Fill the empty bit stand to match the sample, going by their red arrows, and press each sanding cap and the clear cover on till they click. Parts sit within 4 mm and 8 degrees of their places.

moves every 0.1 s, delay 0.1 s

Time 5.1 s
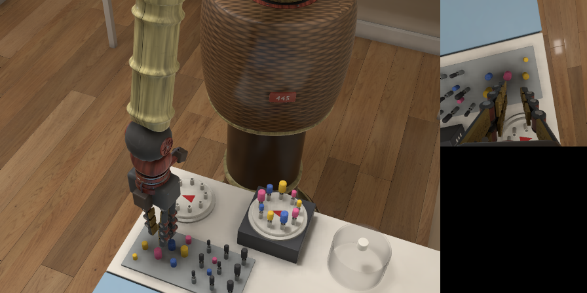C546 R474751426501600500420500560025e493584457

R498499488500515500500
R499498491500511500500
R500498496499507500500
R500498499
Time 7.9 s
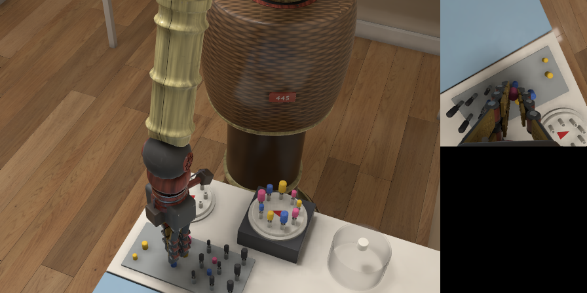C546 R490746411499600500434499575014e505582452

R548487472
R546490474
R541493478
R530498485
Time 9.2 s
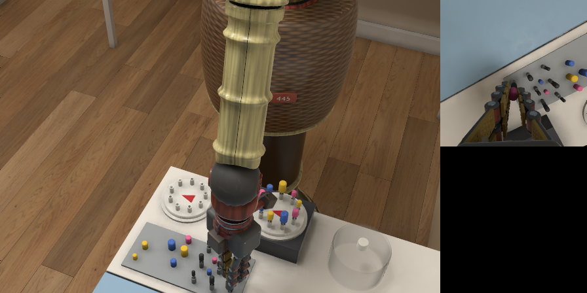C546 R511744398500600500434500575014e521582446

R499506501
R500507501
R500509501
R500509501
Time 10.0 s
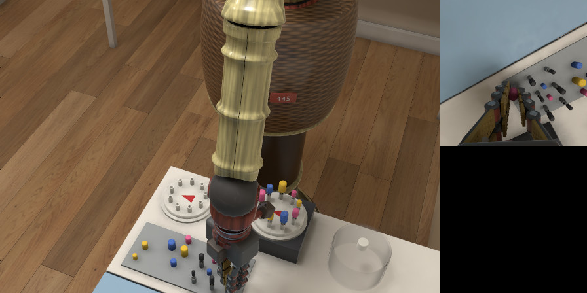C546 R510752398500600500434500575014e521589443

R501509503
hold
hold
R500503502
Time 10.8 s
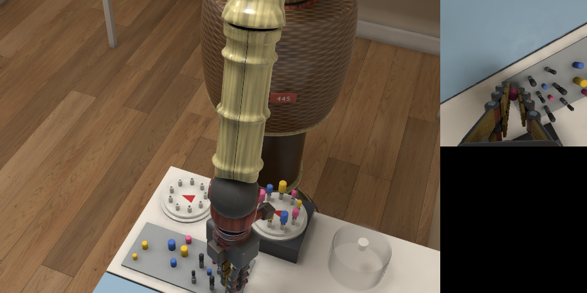C546 R510750398500600500434500575014e521586444

R497458507
R489465522
R481480539
R475494549
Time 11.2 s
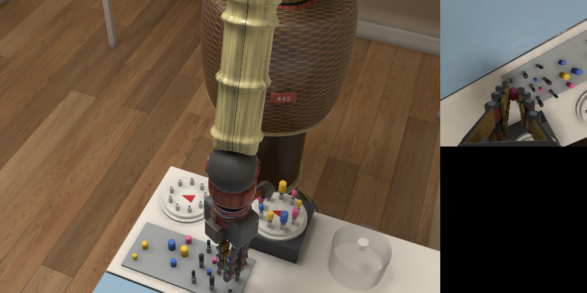C546 R507737406500600499434501575014e518573452

R473501551
R473506551
R474507551
R475506551
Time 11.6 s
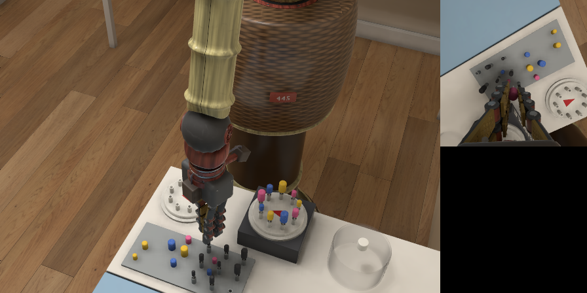C546 R496739427501600499434501575014e508570459

R475505552
R475505552
R475505551
R476505548
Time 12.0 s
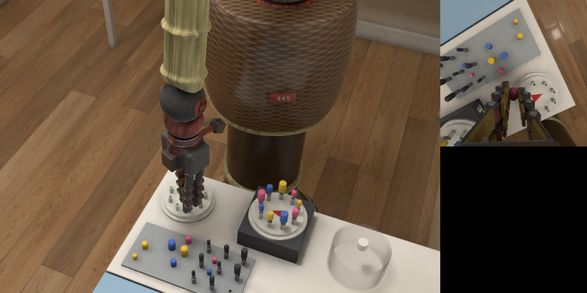C546 R485741449501600499434501575014e497570468

R479505542
R485503531
R491502520
R496500510
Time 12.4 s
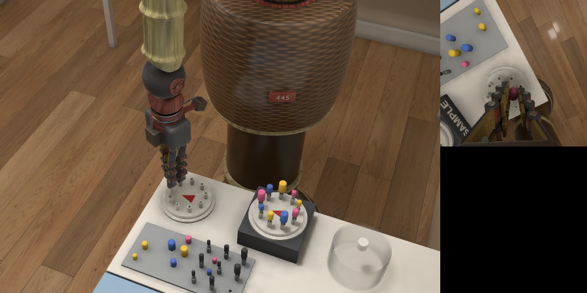C546 R479743462501600499434501576014e490571476

hold
hold
hold
hold
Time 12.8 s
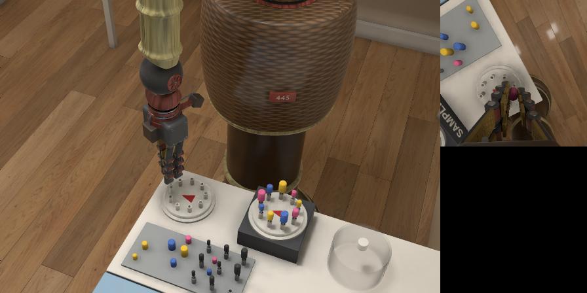C546 R478744463501600500434500575014e489571476

hold
R501501502
R501504502
R501506502
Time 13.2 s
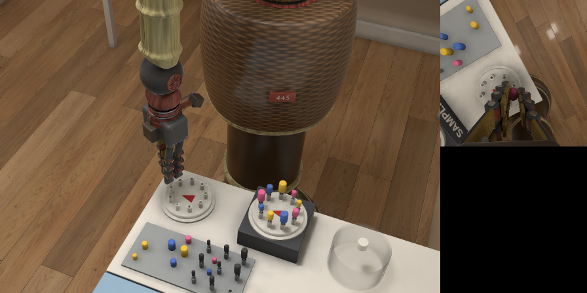C546 R478744463501600500434501575014e489572476

R501507501
R501509501
R501509501
R501507501
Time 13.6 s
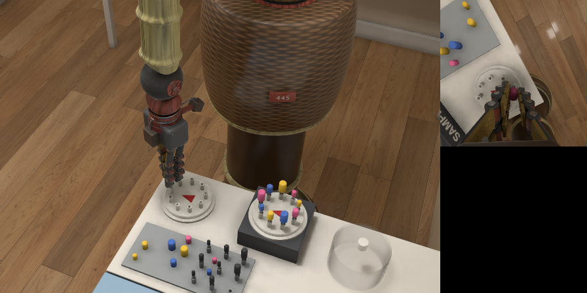C546 R479749463501600500434501575014e488576475

R501504501500500500511
hold
hold
hold
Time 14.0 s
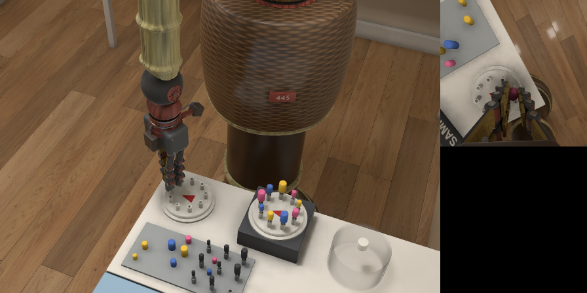C546 R479750463501600500434500575014e488578475

hold
hold
hold
hold
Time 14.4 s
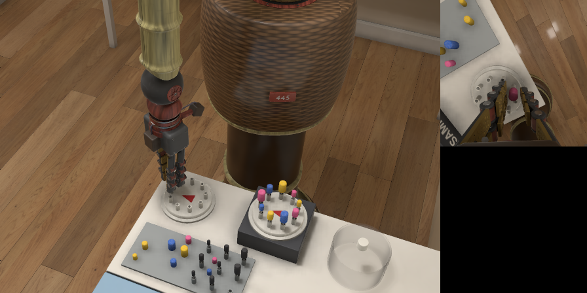C546 R479750463501600500434500575025e488578475

hold
hold
R501493501
R501486500500500500497
R501475495
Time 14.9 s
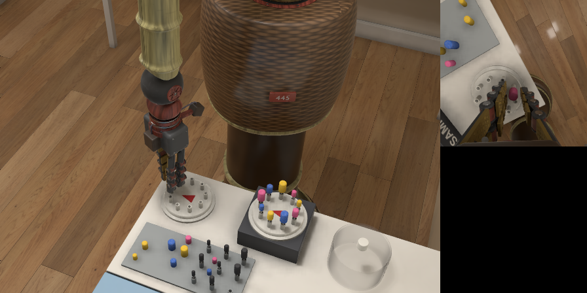C546 R478748463501600500434500575025e488575475

R502471488
R504483471
R506501457500500500500
R506512448
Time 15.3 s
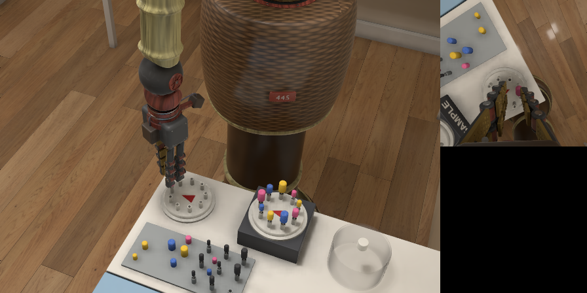C546 R479741455501600500434500575022e493571470

R505514447
R505513449
R506512451
R506511454
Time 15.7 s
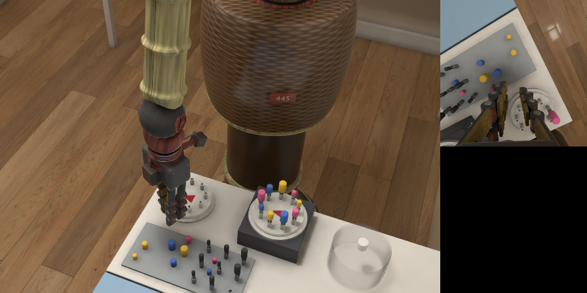C546 R480748430501600501434499575022e497580459

R505509459
R503506471
R502503482
R502501493
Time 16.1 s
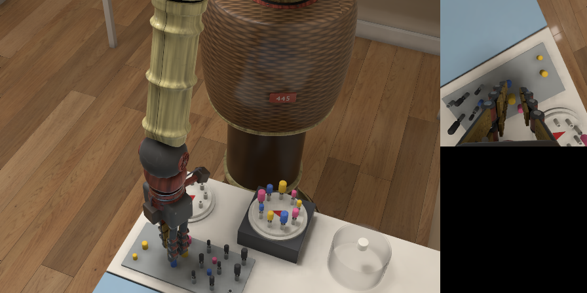C546 R481752416501600501434500575022e500586453

hold
hold
hold
R500502500
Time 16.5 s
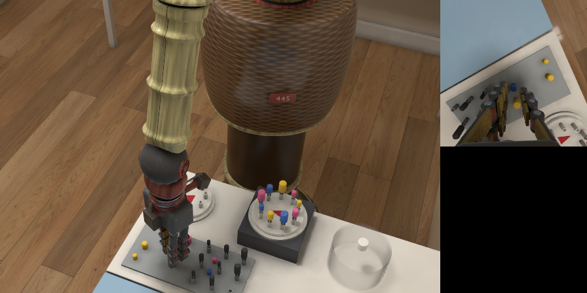C546 R482752416501600500434500575022e500587453

R500506500
R501512501
R501514501
R501513501
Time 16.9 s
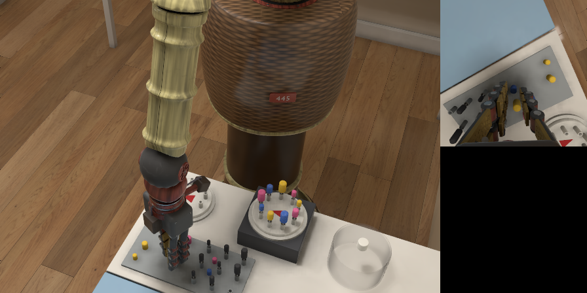C546 R481757415501600500434500575022e499591452

R501508501499500500478
R500503501
R500501502
Re499502491
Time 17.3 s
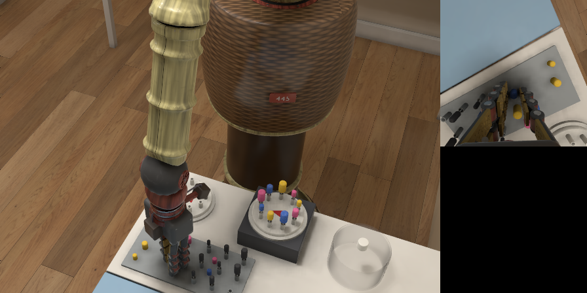C546 R481760416501600500434501575022e499593451

hold
R501498500
hold
hold
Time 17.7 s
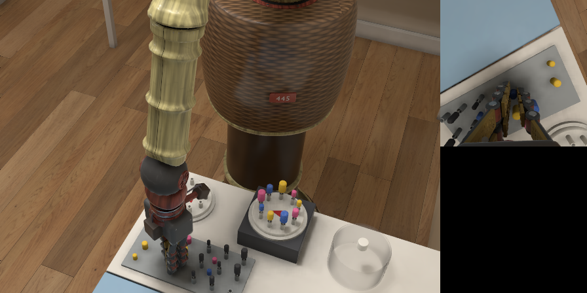C546 R481760416501600500434501575011e498593450

hold
R501493501
R502486501
R504474498500498500500
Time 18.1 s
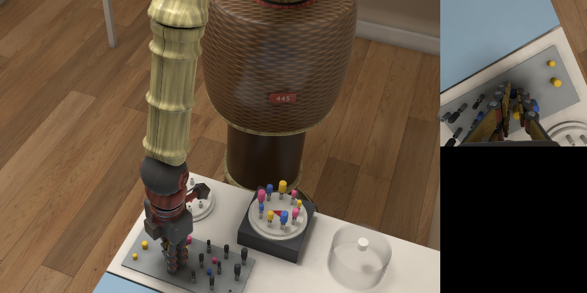C546 R481758416501600499434501575010e499591451

R508466496501495500500
R517468490501490500500
R526478485501485500500
R531489482500482500500
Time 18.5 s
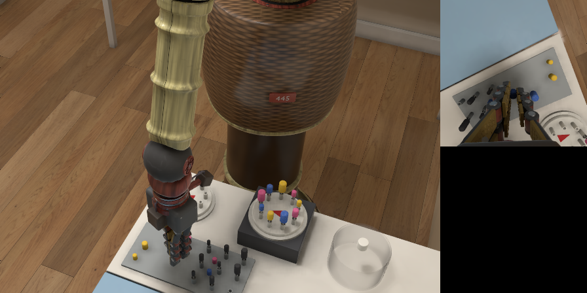C546 R486747412501600500427500568010e505582452

R530496480500482500500
R527500483500484500500
R523500486500486499500
R517500490499489499500
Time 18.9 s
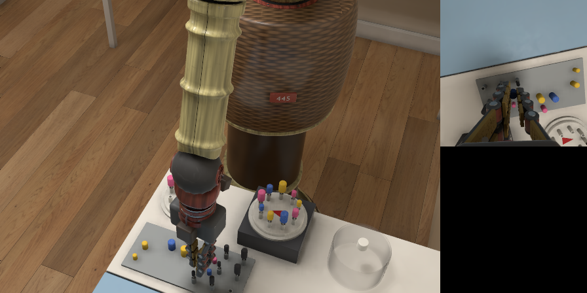C546 R498746404500600501412500548010e513583448

R511500495499493500500
R505500499
hold
hold
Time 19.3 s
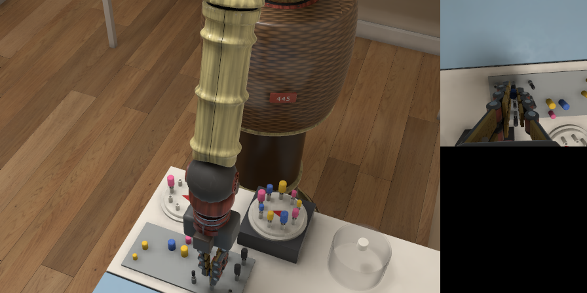C546 R501747401500600500409500540010e515584447

hold
hold
R501501501
R501503501
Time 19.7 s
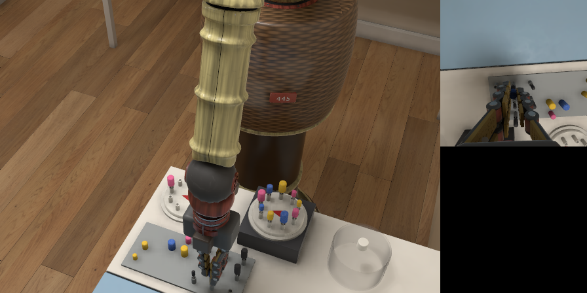C546 R501747401500600500409500540010e515584447

R501506501
R500507501
R500507501
R500506501
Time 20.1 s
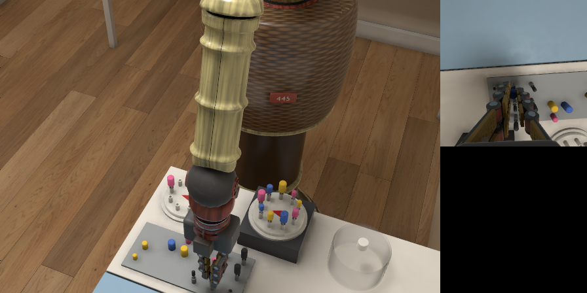C546 R501751401500600500409500540010e515587446

R500505501
R501505502
R501507502
R501509503
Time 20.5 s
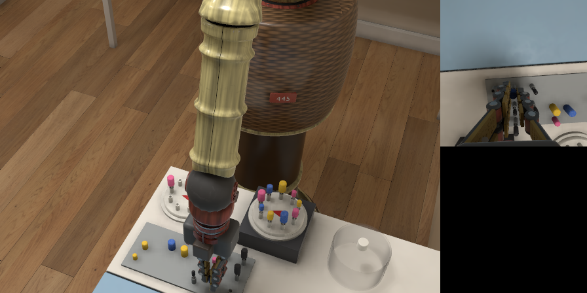C546 R501753401500600500409500540010e514589445

R501509503
hold
hold
R501503502
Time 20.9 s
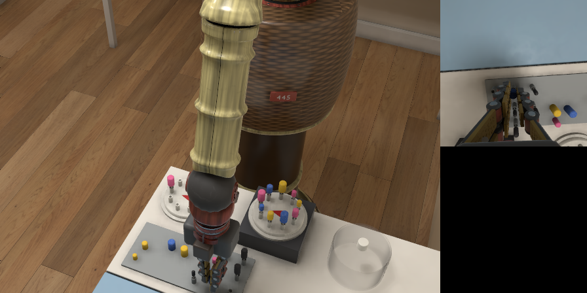C546 R501753401500600500409500540010e514590445

R501497502
R501490501
R500482501
R500468502
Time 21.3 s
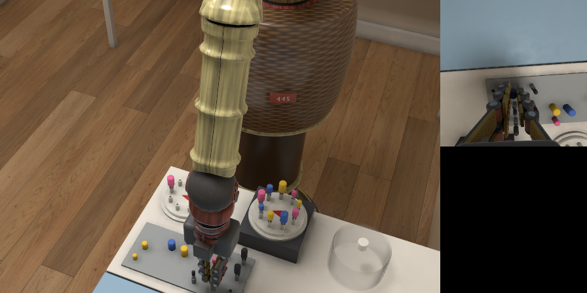C546 R501750401500600500409500540010e515587446

R499459506
R495460521
R490471537
R486487548
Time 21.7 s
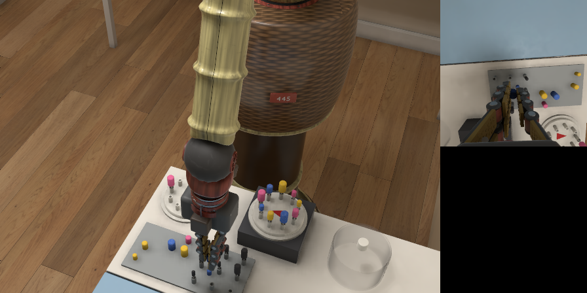C546 R499735412500600499409500540010e514572454

R485500553
R485507554
R485508553
R485508554
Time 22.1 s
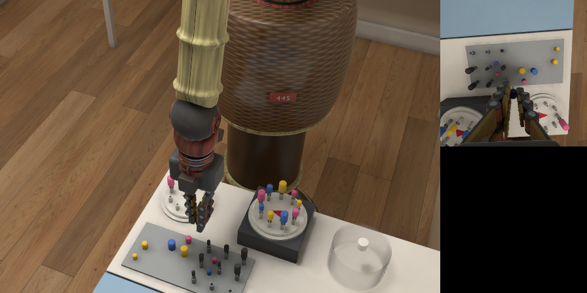C546 R493738431501600499409501540010e507569462

R485508555
R485507554
R485508553
R486507549
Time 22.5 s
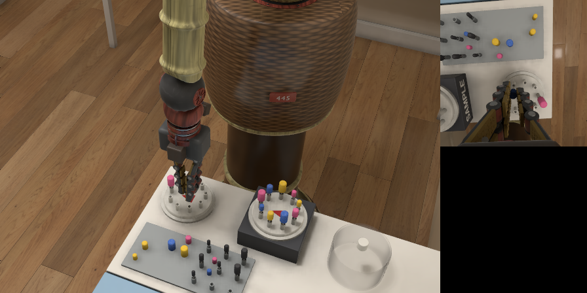C546 R486742456501600500409501540010e497569470

R488506544
R492504533
R496503521
R498501509
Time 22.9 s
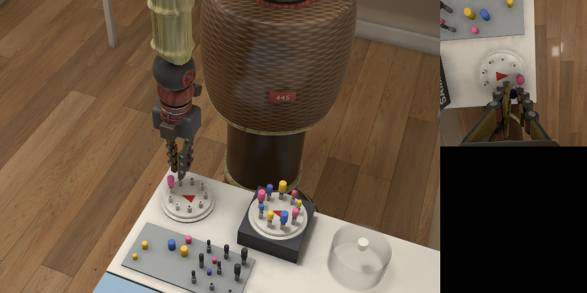C546 R483744468500600500409500540010e491571476

R500499503
Re504502506
Re504502506
Re505502508
Re505502507
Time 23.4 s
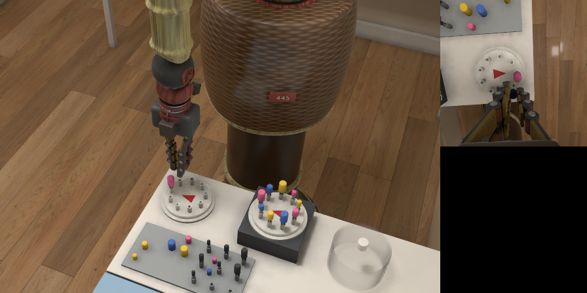C546 R483744468500600500409500540010e490571476

hold
R501501501
R501504501
R501507501
R501508501
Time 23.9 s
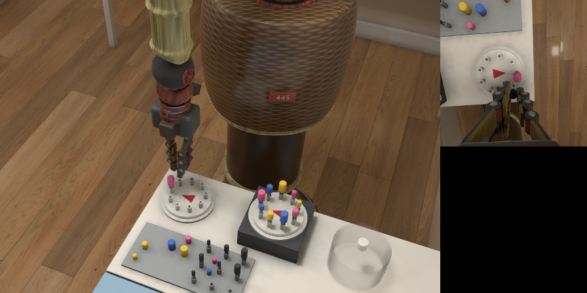C546 R483746468500600500409500540010e490573476

R501509501
R501509501
R501507501
R501503501500500500512
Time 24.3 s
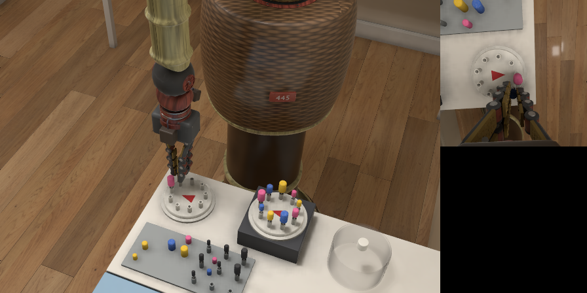C546 R483750469500600500409500540010e488577474

R501500501
R501499501
Re490500488
Re490501488
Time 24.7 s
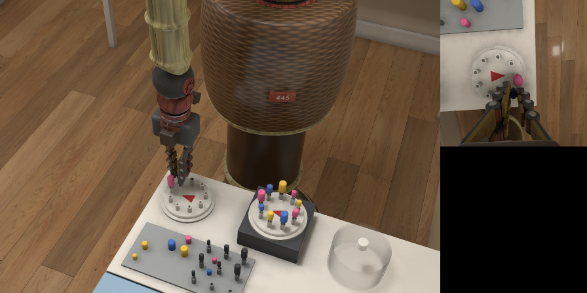C546 R483751468500600500408500540021e488577473

hold
Re492500491
Re492500491
Re492500491
Re492500491
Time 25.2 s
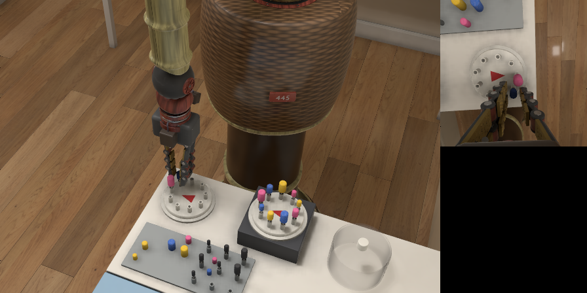C546 R483751468500600500409500540022e487577473

Re492500491
Re492500491
Re492500491
R501498501
R501493501
R501489501
R501491501
R501496501
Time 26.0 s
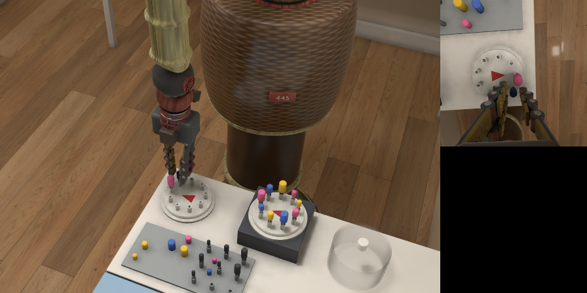C546 R483748468500600500409500540022e488575474

hold
Re483499479
Re482500478
Re482499478
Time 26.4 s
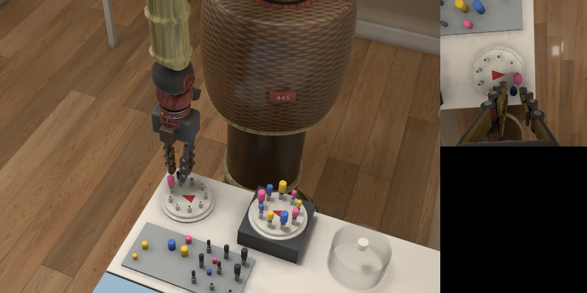C546 R483748468500600500409500540022e488575474

Re482500478
Re481500477
Re481500477
R501499501
Re481500477
Re481500477
Re481499477
Re481499477
R501495501500500500497
R499482498
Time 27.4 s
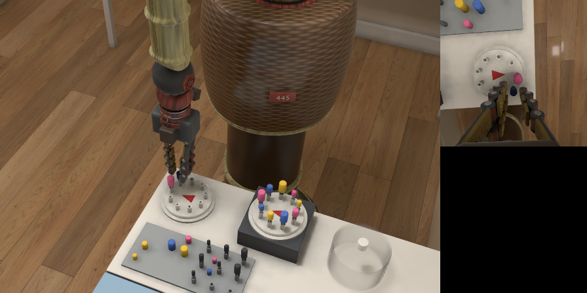C546 R483748468500600501409500540022e488575474

R496473491499502500500
R490479476499504500500
R485493463500506499500
R482504458501506500500
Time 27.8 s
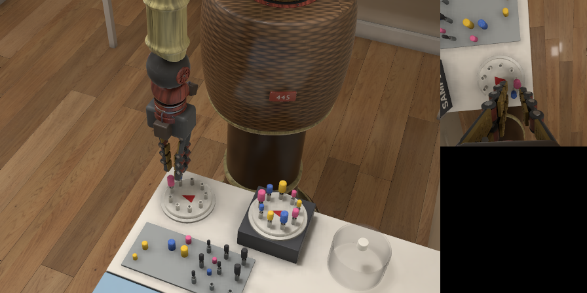C546 R478741457501600500411500546019e491569474

R482509458500506500500
R483511459499506500500
R483511458499507500500
R483511458499507500500
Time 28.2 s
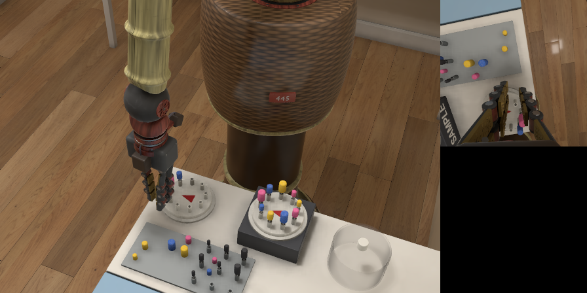C546 R471746442501600501415500553019e489577466

R482511456499507500500
R483510459499506500500
R485509464499505501500
R489506474499504501500
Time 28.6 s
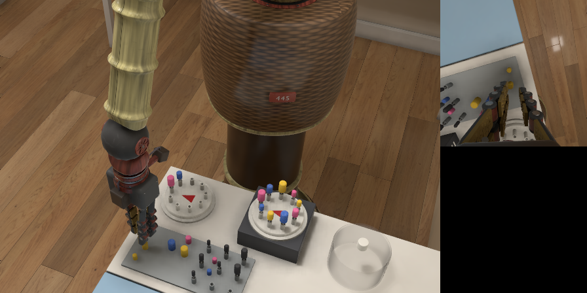C546 R463751424501600501420500561019e487586460

R493503484499503501500
R497500493
hold
R501498501499500500500
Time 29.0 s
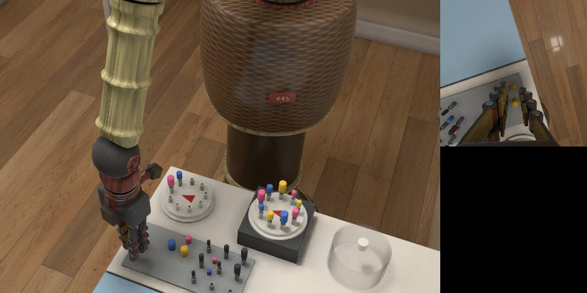C546 R461752420500600500422500563019e487589458

hold
hold
hold
hold
R501501501
